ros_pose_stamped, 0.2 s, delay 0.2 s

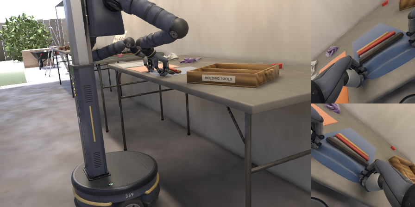R 321 -101 814, 6 7 -100, 100 -2 6, 0, tips 16 45 122, 21 56 126, 4 53 124, -12 49 122, -28 51 109. L 333 91 814, 5 -7 -100, -100 3 -6, 0, tips 16 -50 120, 25 -53 125, 4 -52 124, -13 -49 122, -28 -51 110. Base. Camera -418 -1678 1086, 39 89 -25, 91 -42 -8
right_pose: {position: {x: 0.3208, y: -0.1010, z: 0.8144}, orientation: {x: -0.714, y: -0.699, z: -0.046, w: 0.002}}
right_gripper: {position: 0.0000}
right_thumb: {thumb_x: 0.0163, thumb_y: 0.0451, thumb_z: 0.1219}
right_index: {index_x: 0.0213, index_y: 0.0563, index_z: 0.1258}
right_middle: {middle_x: 0.0043, middle_y: 0.0528, middle_z: 0.1241}
right_ring: {ring_x: -0.0124, ring_y: 0.0491, ring_z: 0.1217}
right_little: {little_x: -0.0277, little_y: 0.0512, little_z: 0.1093}
left_pose: {position: {x: 0.3326, y: 0.0906, z: 0.8138}, orientation: {x: 0.694, y: -0.718, z: 0.045, w: 0.005}}
left_gripper: {position: 0.0000}
left_thumb: {thumb_x: 0.0164, thumb_y: -0.0503, thumb_z: 0.1199}
left_index: {index_x: 0.0246, index_y: -0.0530, index_z: 0.1248}
left_middle: {middle_x: 0.0042, middle_y: -0.0525, middle_z: 0.1237}
left_ring: {ring_x: -0.0126, ring_y: -0.0492, ring_z: 0.1216}
left_little: {little_x: -0.0276, little_y: -0.0509, little_z: 0.1097}
base: {forward: 0.0000, left: 0.0000, turn_left: 0.000}

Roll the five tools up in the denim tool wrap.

right_pose: {position: {x: 0.3268, y: -0.1028, z: 0.8265}, orientation: {x: -0.714, y: -0.698, z: -0.043, w: 0.007}}
right_thumb: {thumb_x: 0.0186, thumb_y: 0.0673, thumb_z: 0.1106}
right_index: {index_x: 0.0193, index_y: 0.0373, index_z: 0.1178}
right_middle: {middle_x: 0.0047, middle_y: 0.0460, middle_z: 0.1209}
right_little: {little_x: -0.0276, little_y: 0.0511, little_z: 0.1093}
left_pose: {position: {x: 0.3367, y: 0.0902, z: 0.8241}, orientation: {x: 0.695, y: -0.718, z: 0.041, w: 0.007}}
left_gripper: {position: 0.0004}
left_thumb: {thumb_x: 0.0189, thumb_y: -0.0660, thumb_z: 0.1116}
left_index: {index_x: 0.0199, index_y: -0.0396, index_z: 0.1187}
left_middle: {middle_x: 0.0047, middle_y: -0.0465, middle_z: 0.1207}
left_ring: {ring_x: -0.0126, ring_y: -0.0499, ring_z: 0.1216}
left_little: {little_x: -0.0274, little_y: -0.0516, little_z: 0.1096}
